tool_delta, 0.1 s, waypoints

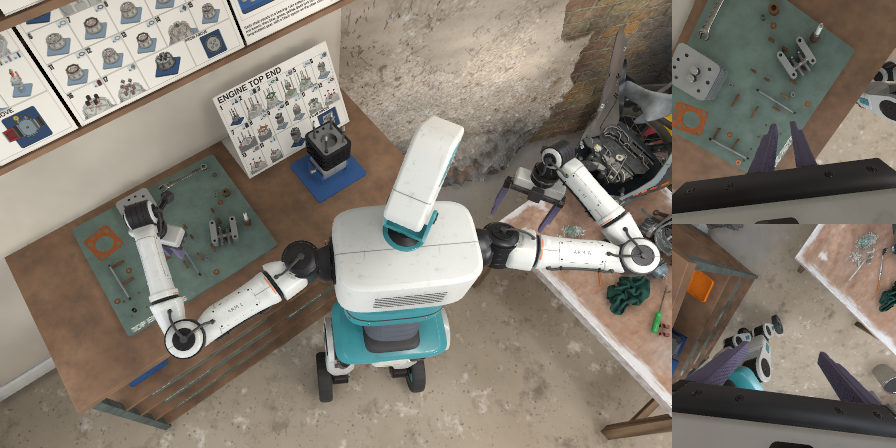R 549 1286 669, -8 98 -19, 91 0 -41, 128. L -421 1295 559, 4 100 8, 97 -2 -24, 23. Base. Camera 1465, 2 89 45, 100 -2 0

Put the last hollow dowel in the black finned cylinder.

R501500500500500501500 L455468516500502502500 B500500500
